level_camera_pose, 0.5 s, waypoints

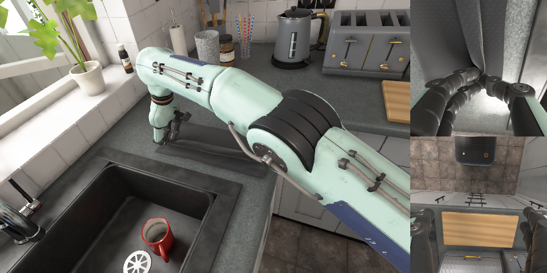R 698 189 350, 0 100 0, -91 0 41, 152, tips 0 -92 177, 15 90 178, -15 90 178. L -191 497 561, -18 97 18, -40 10 -91, 0, tips 0 11 177, 15 -8 178, -15 -6 179. Camera 1449, -9 67 74, 99 13 0
R675547337500600500409500541152t500500500i500500500m500500500 L452624390482597518460510409000t500500500i500500500m500500500

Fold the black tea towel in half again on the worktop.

L452624389482597518460510409042t500522499i500476500m500474498
